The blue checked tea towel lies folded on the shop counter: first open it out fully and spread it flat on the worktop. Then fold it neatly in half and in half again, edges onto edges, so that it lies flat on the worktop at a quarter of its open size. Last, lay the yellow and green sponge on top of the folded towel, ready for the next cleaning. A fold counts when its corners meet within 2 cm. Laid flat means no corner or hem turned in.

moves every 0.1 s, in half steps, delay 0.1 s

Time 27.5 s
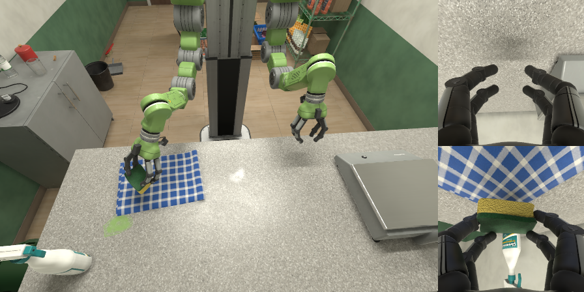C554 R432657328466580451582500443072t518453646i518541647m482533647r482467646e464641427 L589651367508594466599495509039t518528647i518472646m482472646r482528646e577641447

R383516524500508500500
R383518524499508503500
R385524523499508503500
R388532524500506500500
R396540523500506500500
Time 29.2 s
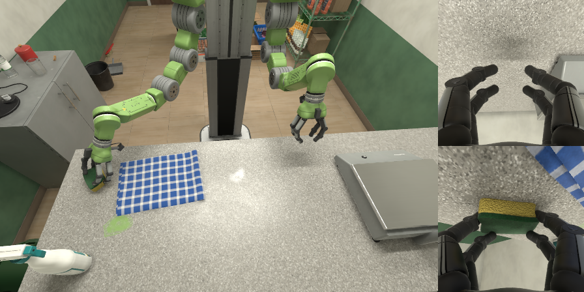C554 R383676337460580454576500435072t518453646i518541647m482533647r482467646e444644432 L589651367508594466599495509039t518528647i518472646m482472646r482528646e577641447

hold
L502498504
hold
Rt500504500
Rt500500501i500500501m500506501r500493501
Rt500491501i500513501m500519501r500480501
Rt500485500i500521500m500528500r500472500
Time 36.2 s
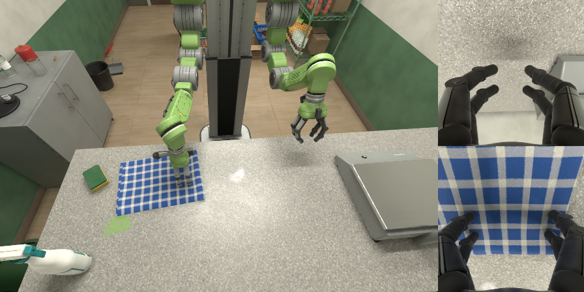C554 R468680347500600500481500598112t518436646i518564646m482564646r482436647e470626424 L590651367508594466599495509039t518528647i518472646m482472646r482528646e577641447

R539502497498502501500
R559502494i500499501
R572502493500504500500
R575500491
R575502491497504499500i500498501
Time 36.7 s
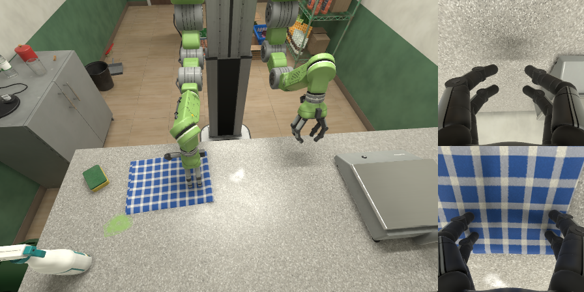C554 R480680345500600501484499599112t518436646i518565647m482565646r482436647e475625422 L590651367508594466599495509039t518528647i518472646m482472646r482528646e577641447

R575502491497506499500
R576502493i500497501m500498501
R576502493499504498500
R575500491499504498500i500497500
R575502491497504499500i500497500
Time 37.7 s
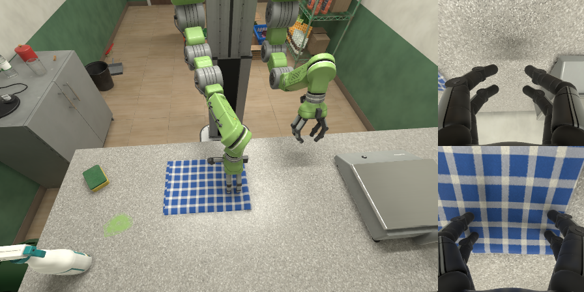C554 R518680340499600501491499600111t518436646i518563647m482564647r482436647e494620414 L590651367508594466599495509039t518528647i518472646m482472646r482528646e577641447

R524486500
R505472502
R480458505i500501500m500501500
R457452507
R425458511498500501500
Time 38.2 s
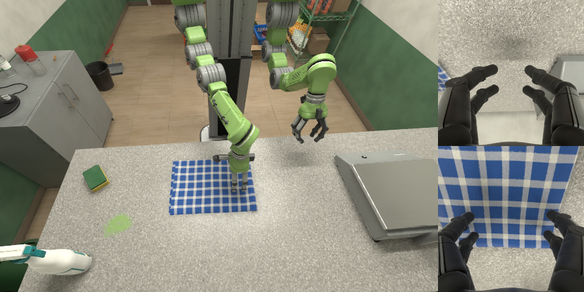C554 R522675339500600500492500600109t518436646i518562647m482563647r482436647e497616413 L590651367507594466599495509039t518528647i518472646m482472646r482528646e577641447

R400466514
R388478515501500502500
R385486514
R385494514
R385498514
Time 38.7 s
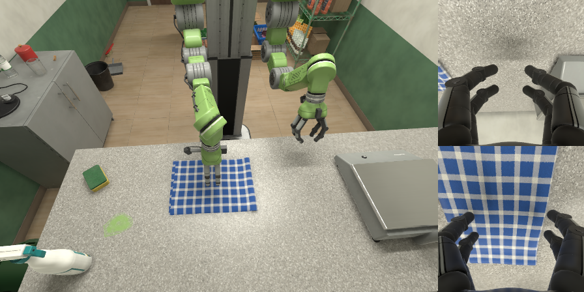C554 R494667342499600499492501600110t518437646i518563647m482564647r482436647e484618417 L590651367507594466599495509039t518528647i518472646m482472646r482528646e577641447

R387502513502500504500
R388506515
R388514515
R393520513499500503500
R417528511
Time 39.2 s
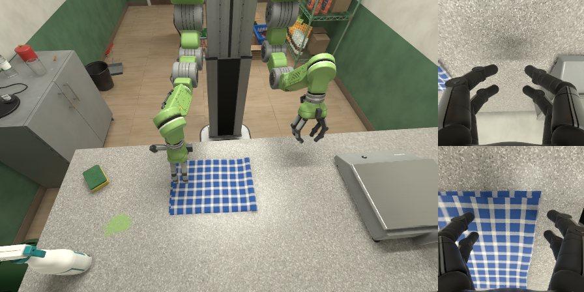C554 R465669345498600500492500600110t518437646i518563647m482564647r482436647e471619421 L590651367507594466599495509039t518528647i518472646m482472646r482528646e577641447

R444532509
R474522506
R493506503
hold
hold
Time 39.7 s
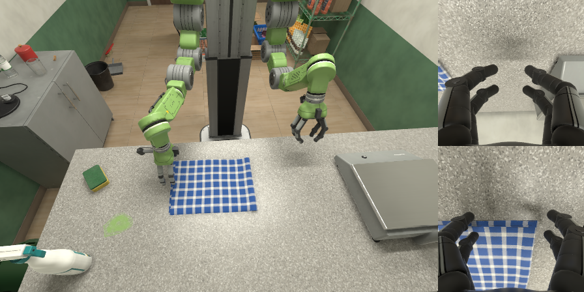C554 R455675346497600500492500600110t518437646i518563647m482564647r482436647e465623422 L590651367508594466599495509039t518528647i518472646m482472646r482528646e577641447

hold
hold
R498498505t500506500i500495500m500495500r500506500 L468494497
R495498509t500512500i500489500m500489500r500511500 L431492495
R493498514500502500500t500512500i500489500m500488500r500512500 L398496490501502502500
R490500516t500508500i500489500m500488500r500512500 L379504488
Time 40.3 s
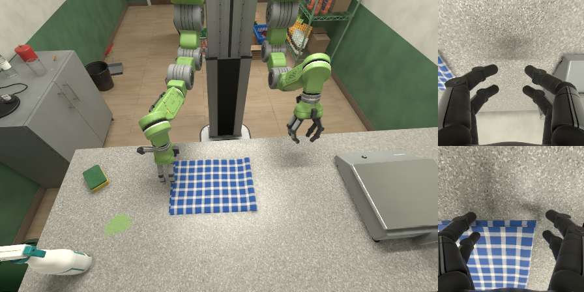C554 R455674346497600500492500600105t518439646i518561647m482561647r482439647e465623423 L585650367507594466599495509039t518528647i518472646m482472646r482528646e574641447

R490500516500502500500t500504500i500489500m500488500r500512500 L371510488501502502500
R490500516500502500500t500503500i500488500m500488500r500512500 L371512488501502502500
R493498514t500505500i500488500m500488500r500512500 L372514487
R496498511500502500500t500507500i500488500m500488500r500512500 L372516487502500504500
R499496507t500509500i500488500m500488500r500512500 L373520489502502504500
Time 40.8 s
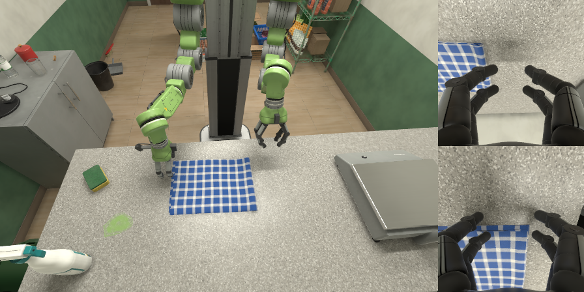C554 R452675350497600500494500600074t518452646i518542647m482541647r482459647e465625426 L551653362506594468600496508039t518528647i518472646m482472646r482528646e560641442

Rt500509500i500488500m500488500r500512500 L375520488
Rt500511500i500488500m500489500r500512500 L375522488500502504500
Rt500512500i500495500m500495500r500505500 L374524486
Rt500512500i500495500m500495500r500505500 L375526488500502504500
Rt500505501m500498500r500501500 L377528487
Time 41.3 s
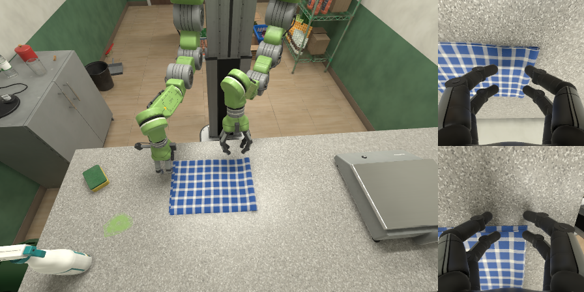C554 R451675350497600500494500600042t518467646i518526647m482525647r482475647e464625426 L517659358505595469600498507039t518528647i518472646m482472646r482528646e544640436

Rt500502499i500491498m500491498r500508498 L379536488502502504500
Rt500502500i500499500m500499500r500501500 L386542487
Ri500498500m500498500r500501500 L412544491500502504500
Rt500505499i500496499m500496499r500504499 L440542495
Rt500503500i500502500m500502500r500498500 L473526499
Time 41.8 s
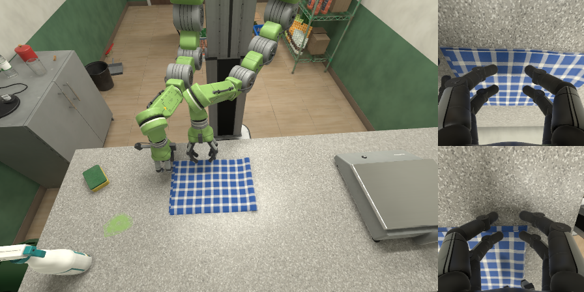C554 R451675350497600500494500600031t518474646i518521646m482520646r482479646e464625426 L489668355504596471600498506039t518528647i518472646m482472646r482528646e528632433

L496508500
hold
hold
hold
hold
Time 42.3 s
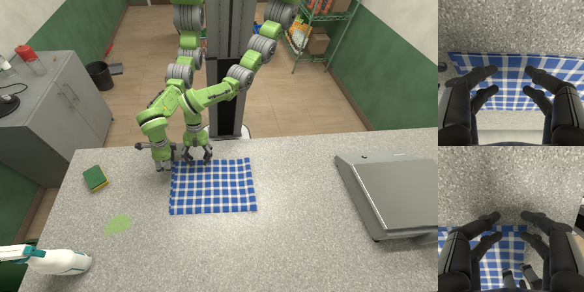C554 R452675350497600500494500600029t518477646i518523646m482522646r482477646e464625426 L483673354502596471600500506039t518528647i518472646m482472646r482528646e527632433

hold
hold
hold
R505512502 L501504502
R504526500500498500500 L496512502500498500500
R503526501 L496518502
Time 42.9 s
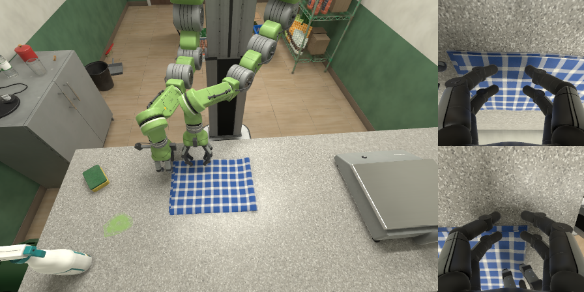C554 R452675350497600499494500600029t518477646i518523646m482523646r482477646e465625426 L483673354502596471600500506039t518528647i518472646m482472646r482528646e527632433

R503516501 L498518501
R502510504 L502514504
R502504504 L504508503
R502502504
Rm500501501r500500501
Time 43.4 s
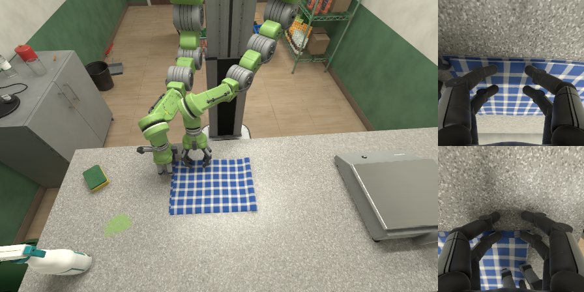C554 R452680350498600500493500600029t518477646i518523646m482522646r482477646e465627426 L482677354502596471600500507039t518528647i518472646m482472646r482528646e527632433

hold
hold
L511498504
R502502504501500502500m500501501 L520498504
L524498504
L523498502
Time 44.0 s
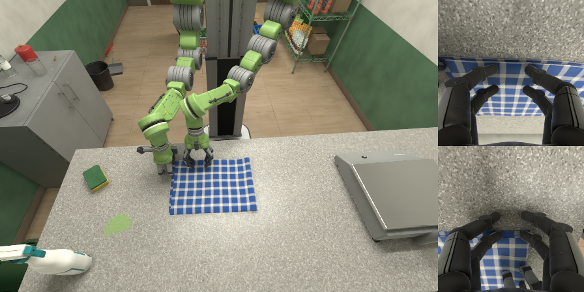C554 R452680350497600500493500600029t518477646i518523646m482522646r482477647e465627426 L485678354502596471600500507040t518528647i518472646m482472646r482528646e528634433

Rm500502501 L515498504
hold
L501498502
hold
hold
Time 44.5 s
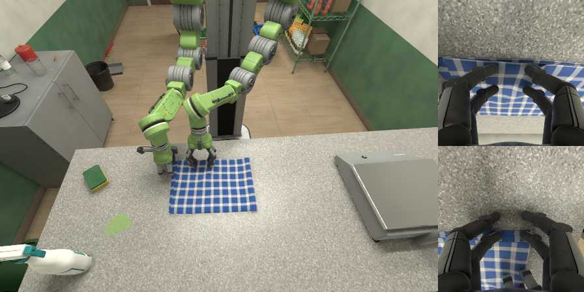C554 R452680350497600500493500600029t518477646i518523646m482522647r482477647e465627426 L487678354502596471600500507039t518528647i518472646m482472646r482528646e529635434

R502496504
R504492503
R512492503
R524494504 L504498503
R520500504m500499499 L513498505
R509506505 L522498505
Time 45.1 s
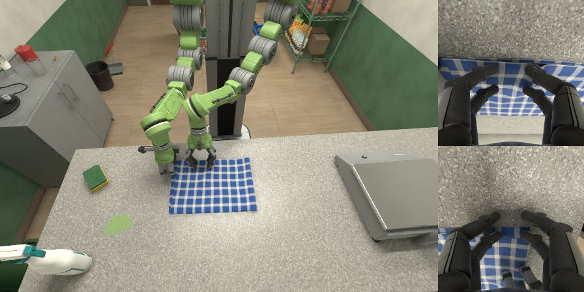C554 R454679350497600500493500600029t518477646i518523646m482524647r482477647e466627427 L487678354502596471600500507039t518528647i518472646m482472646r482528646e529635434

R504506503 L529498504
L529500504
L528498502
L528500502
L528500502
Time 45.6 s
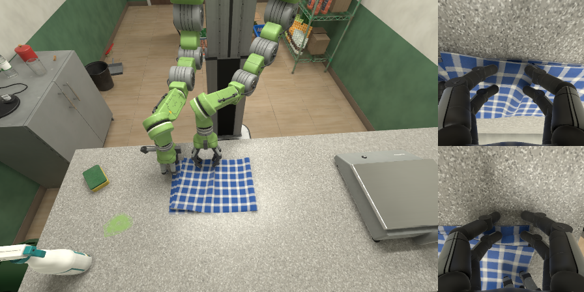C554 R455680350497600500493500600029t518477646i518523646m482523646r482477647e466628427 L493678355502596471600500507039t518528647i518472646m482472646r482528646e533639435

L526500503
L517498503
Rm500500501
hold
Lt500501499
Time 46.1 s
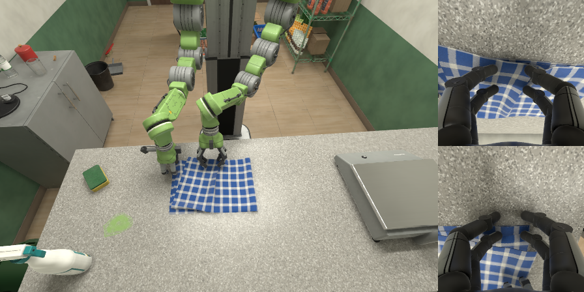C554 R455680350497600500493500600029t518477646i518523646m482523647r482477647e466628427 L497678355502596471600500507039t518527647i518472646m482472646r482528646e536641435

Rr500500499
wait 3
Rm500501500r500500501 L503498507t500496500i500507499m500507499r500493499
L504498514t500491498i500514497m500514497r500486497
L504500518t500488497i500518495m500518495r500482495
L503498516t500492498i500512497m500512497r500488497
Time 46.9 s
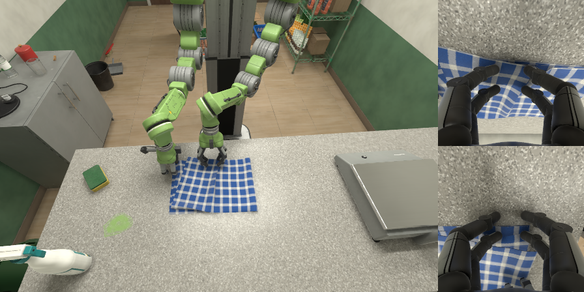C554 R455680350497600500493500600029t518477646i518523646m482523646r482477646e466628426 L498678356502596471600500507031t518524646i518477645m482477645r482523645e536642436

L502484510t500508502i500489503m500489503r500511503
Rm500501501 L498474505500502500500
L467474505500514500500
Rr500499500 L434482509500528500500
L415494511500534500500
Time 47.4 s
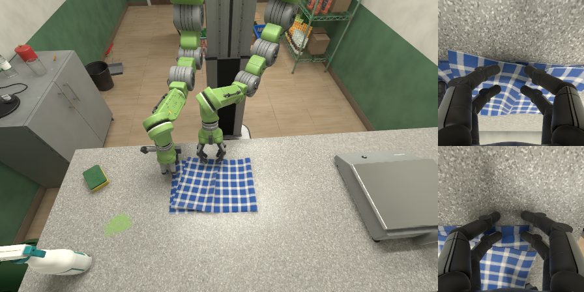C554 R455680350497600500493500600029t518477646i518523646m482523646r482477647e466628427 L497674358502596470600500505034t518526646i518476646m482476646r482524646e535641437

L417504511500532500500
L448508507500520500500m500499500r500501500
L482506504499508503500
L502504504499502503500
hold
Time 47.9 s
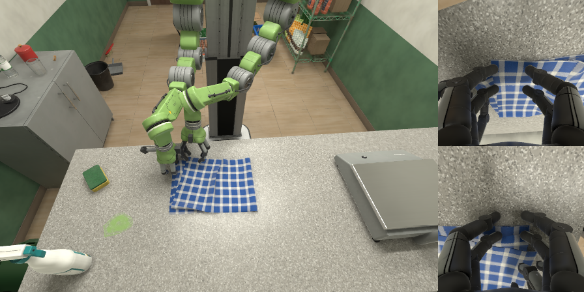C554 R455680350497600500493500600029t518477646i518523646m482523647r482477646e466628427 L479675359495596471598499482039t518528646i518473647m482472647r482528647e528636436

hold
hold
hold
hold
L496510497499498498500
L493520494498496496500
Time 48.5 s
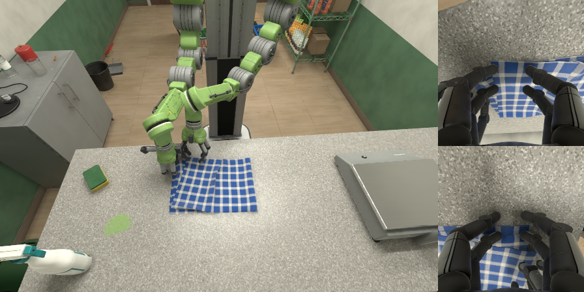C554 R455680350497600500493500600029t518477646i518523646m482523647r482477646e466628427 L479675359495596471598500482039t518528646i518473647m482472647r482528647e528637436

L494520496498496496500
L500514500
Rr500499501 L503506501500500500500
hold
Li500499500
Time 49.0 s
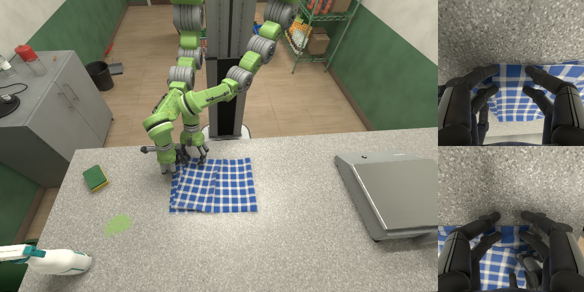C554 R455680350497600500493500600029t518477646i518523646m482523647r482477647e466628427 L478679358497595470599498484039t518528646i518473646m482472647r482528647e527636436

hold
Rm500502500 Lt500498500i500502500m500503500r500497500
Lt500496500i500504500m500505500r500495500
L504502503t500496500m500505500r500495500
Lt500496500i500504500m500505500r500495500
Rr500499500 Lt500496500i500504500m500505500r500495500
Lt500496500m500505500r500495500
